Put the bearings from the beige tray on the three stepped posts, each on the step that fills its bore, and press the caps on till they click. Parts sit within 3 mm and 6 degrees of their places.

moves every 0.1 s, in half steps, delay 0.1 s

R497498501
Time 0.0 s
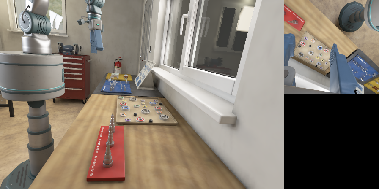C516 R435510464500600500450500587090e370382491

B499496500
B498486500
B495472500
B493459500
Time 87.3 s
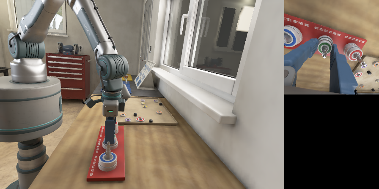C516 R475580379499599510489489599039e422448410

R497500501500500500515
R497500501500500500505
hold
hold
hold
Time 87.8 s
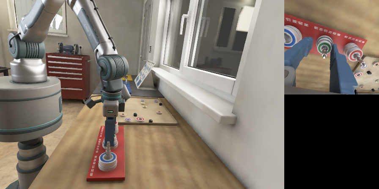C516 R475580379498599511489489599045e422448410

hold
R498490499
R498474499
R497448501
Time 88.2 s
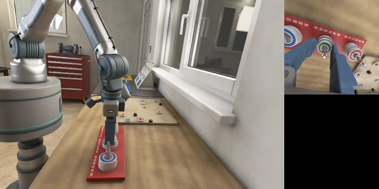C516 R475578379499599510489489599044e421447410

R497424501
R498420517
R501436541
R502460571
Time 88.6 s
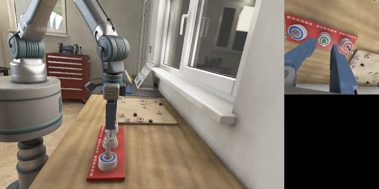C516 R475563382499599510489490599044e415438416

R504482597
R506494611
R504498615503500499500
R504500615
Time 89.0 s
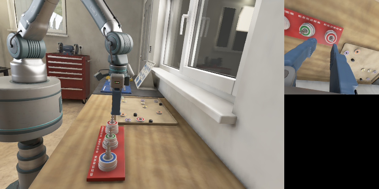C516 R477562405499599510489490599044e415432428

R505504613
R505514613
R504524610504500500500
R503534607
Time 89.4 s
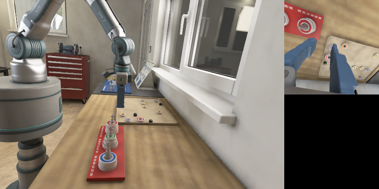C516 R478565429499599511489489599044e417431439

R504544601
R504552588
R502556566
R500550540
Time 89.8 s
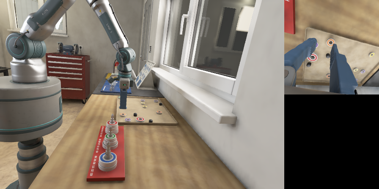C516 R480576448498599512489488599044e425436447

R500536518
R497520505
R497506501
hold
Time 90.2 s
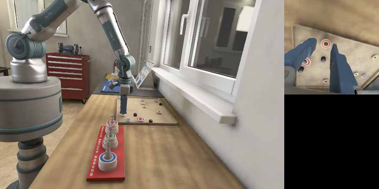C516 R480582450499599512489488599044e428439448

hold
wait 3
R498506504500500500496
R497518505
R498526504
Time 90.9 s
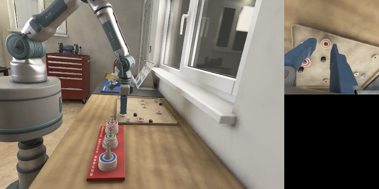C516 R480583451499599512489487599044e429440448

R497528501
R497522501
R497512501
R497504501
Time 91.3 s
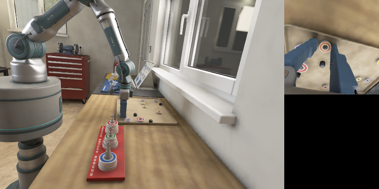C516 R480589451499599512489487599040e432444448

hold
hold
R497500501500500500460
hold
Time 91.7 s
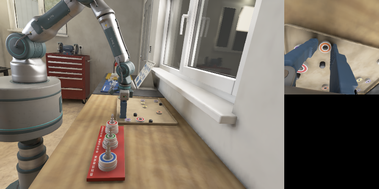C516 R480589451499599512489488599039e432444448

hold
hold
R497492501
R497480501
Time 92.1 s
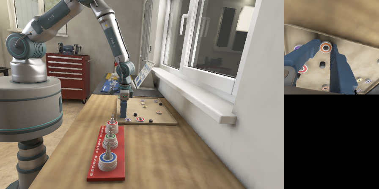C516 R480589451499599512489488599034e432443448

R496456495
R496430487
R495418466
R494426441
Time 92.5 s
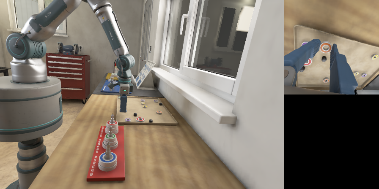C516 R479576447499599512489488599034e424436447

R494440420
R494450411
R494456407
R491466403
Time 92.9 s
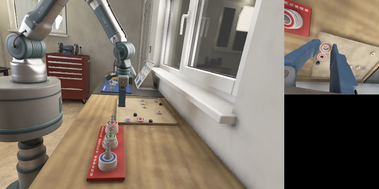C516 R478565429499599513489487599034e417431438

R492476402
R491486399
R492492397
R492496397
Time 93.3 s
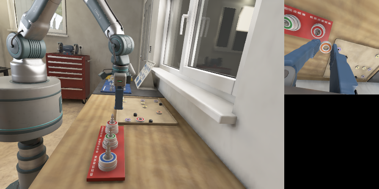C516 R477562406499599513489487599034e416433427

R491498399
R492498402
R492502410
R493508427
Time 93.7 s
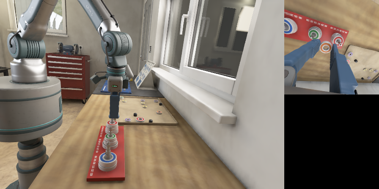C516 R476562385499599513489487599034e416437417

R494512450
R497514476
R497510492
R496504498
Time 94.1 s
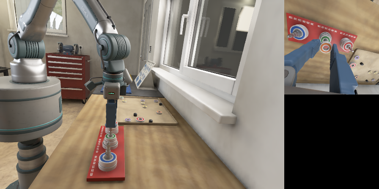C516 R475566378498599512489488599034e417441412

hold
hold
hold
R499508502
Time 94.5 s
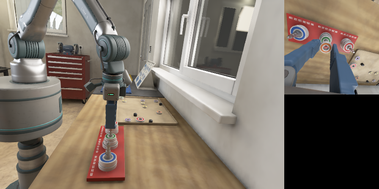C516 R475566378499599512489488599034e417441412

R499522502
R499534502
R499534502
R497528501
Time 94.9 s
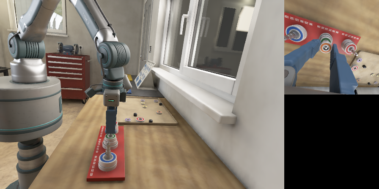C516 R476573378498599512489488599034e419445411

R497518501
R497514501
R497514501
hold
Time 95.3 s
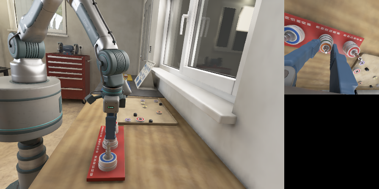C516 R475577378498599512489488599034e421447410

hold
R497500501500500500520
hold
hold
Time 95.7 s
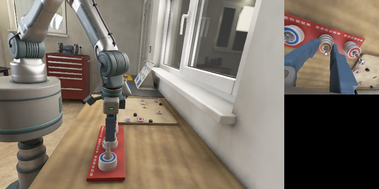C516 R475577378498599512489488599053e421447410

hold
R498494499
R498482499
R497464501
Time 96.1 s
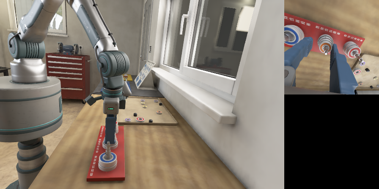C516 R476576378498599512489488599054e420446410

R498440504501498498500
R502428510500494500500
R507440526500482500500
R513464540500470500500
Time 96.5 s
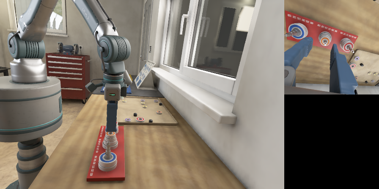C516 R476563381498599512483488598054e417440414

R516484544500464500500
R515492541500462500500
R513496540500462500500
R513496540500462500500
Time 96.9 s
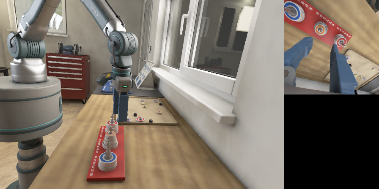C516 R480562389495599510456488589054e419439420

R513498540500462500500
R513498540500462500500
R513498540500462500500
R513498540499460497500
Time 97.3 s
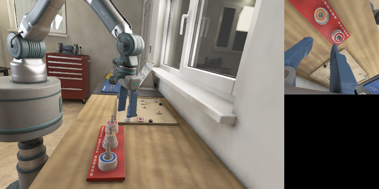C516 R484562398492599508432488573054e421439425

R513498540499462497500
R513496540500462500500
R514498539500462500500
R514500539500462500500
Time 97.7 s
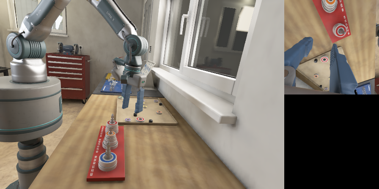C516 R487562407490599505414489550054e424439430

R513502540501462498500
R513506540501462498500
R512508538500462500500
R515510537498462499500
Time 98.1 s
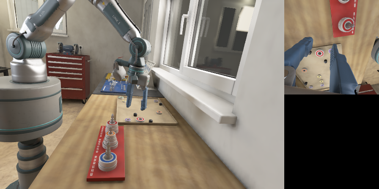C516 R491564415489599502403489523054e426440435

R513512536499462497500
R510516537501462498500
R511518535501462498500
R512522533501462498500
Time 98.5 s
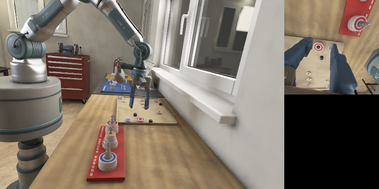C516 R494567423490599499401490494054e429442439

R511524531500462500500
R511528531500464500500
R509540530501470498500
R508548529499478497500
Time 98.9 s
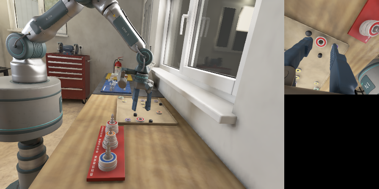C516 R497575429490599497406490468054e434446443

R504542518499488497500
R500526509
R497510501
R497502501
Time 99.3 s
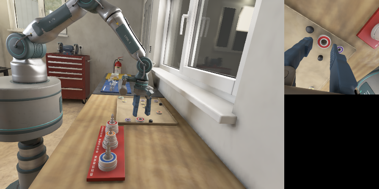C516 R498582432491600496408491463054e437450444

hold
hold
R497496501
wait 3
R496506503
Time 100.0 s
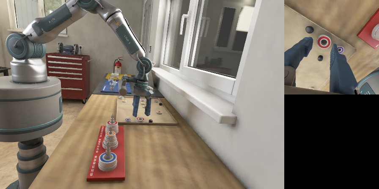C516 R498582432492600496407491463054e437450444

R495516504
R495526504
R496528503
R499520502500500500500
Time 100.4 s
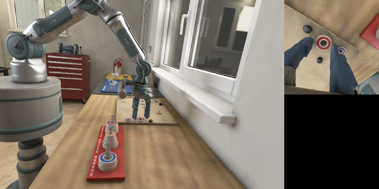C516 R497587432491600496407491463054e439453444

R498512499
hold
R497498501
hold
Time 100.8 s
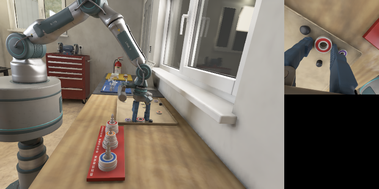C516 R497589432491600496407491463054e440455444

hold
R498498499500500500460
R498498499500500500460
R497496501500500500460
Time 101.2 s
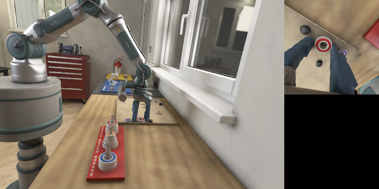C516 R498589432491600497407491463046e440455444

R497496501500500500490
R497494501500500500490
R497482501500500500490
R498464499
R497438492500508500500
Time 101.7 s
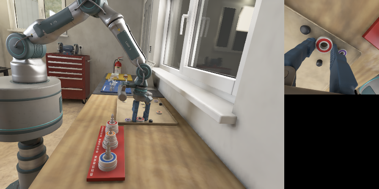C516 R498587432491600497408490463046e438453444

R493424483500516500500
R491428473500526500500
R488446467500534500500
R489460461500538500500
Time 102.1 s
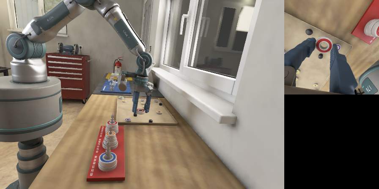C516 R496573428491600498403491477046e432445441

R488466458500538500500
R487468455500538500500
R487470455500536500500
R486474452500536500500
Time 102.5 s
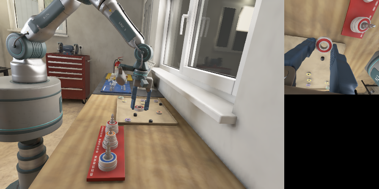C516 R494566418491600501401491506046e428442436

R487478451500538500500
R487484451500538500500
R485486450500538500500
R484490449500538500500
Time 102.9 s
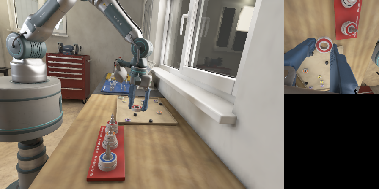C516 R492563408491600504406490534046e426441430

R486494448498538499500
R486496448497536501500
R486496448500536500500
R486496448500538500500
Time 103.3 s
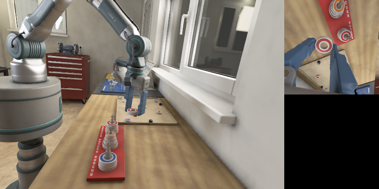C516 R489562396492600506420490559046e424442423

R485496447498538499500
R484496449498538499500
R485496450500538500500
R486498448500536500500
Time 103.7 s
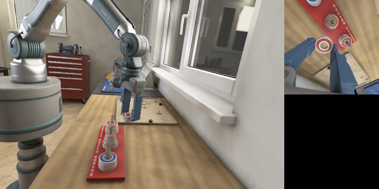C516 R486562385494600508440490580046e422443417

R486498448500536500500
R486496448498538499500
R486496448498538499500
R484496444498538499500
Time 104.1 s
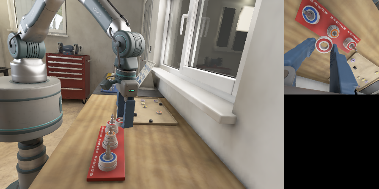C516 R484562373497600509465490593046e420445411

R484496440500536500500
R482500434500526500500
R484506435498514499500
R488512453498506499500
